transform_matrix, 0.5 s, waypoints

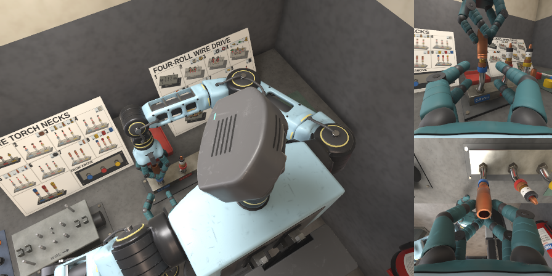R 340 127 197, -26 0 -97, 0 -100 0, 20, tips 18 -16 130, 19 20 130, -19 7 130, -19 -3 131. L 290 151 120, 90 -38 22, -39 -92 0, 42, tips 19 29 131, 19 -30 132, -19 -29 131, -19 29 131. Base. Camera -88 165 1079, 45 -23 -86, -49 -87 -2
right matrix: 0.965 0.005 -0.261 0.340 0.004 -1.000 -0.002 0.127 -0.261 0.001 -0.965 0.197; gripper: 0.020; thumb: 0.018 -0.016 0.130; index: 0.019 0.020 0.130; middle: -0.019 0.007 0.130; ring: -0.019 -0.003 0.131
left matrix: -0.201 -0.390 0.899 0.290 0.086 -0.921 -0.380 0.151 0.976 0.001 0.219 0.120; gripper: 0.042; thumb: 0.019 0.029 0.131; index: 0.019 -0.030 0.132; middle: -0.019 -0.029 0.131; ring: -0.019 0.029 0.131
base: 0.000 0.000 0.000

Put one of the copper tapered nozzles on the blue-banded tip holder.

right matrix: 0.965 0.005 -0.261 0.340 0.004 -1.000 -0.002 0.127 -0.261 0.001 -0.965 0.189; gripper: 0.005; thumb: 0.018 -0.005 0.126; index: 0.019 -0.001 0.122; middle: -0.019 -0.011 0.121; ring: -0.019 0.016 0.119
left matrix: -0.201 -0.390 0.899 0.290 0.086 -0.921 -0.380 0.151 0.976 0.001 0.218 0.120; index: 0.019 -0.029 0.131; middle: -0.019 -0.028 0.131
